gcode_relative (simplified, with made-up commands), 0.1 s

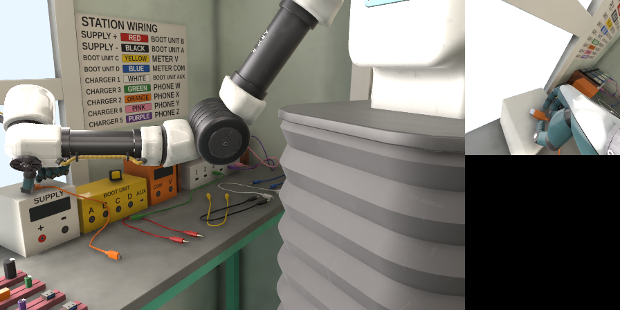R 460 -523 119, 20 -23 -95, -39 -91 13, 14, tips 17 26 107, 17 67 108, 6 43 74, -10 40 66, -21 39 60. Base. Camera 430 327 361, -43 -88 -23, -90 44 0

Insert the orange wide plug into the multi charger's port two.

G91 G1 X-0.3 Y0.3 Z-2.5 A0.0 B0.0 C0.0 S13.9
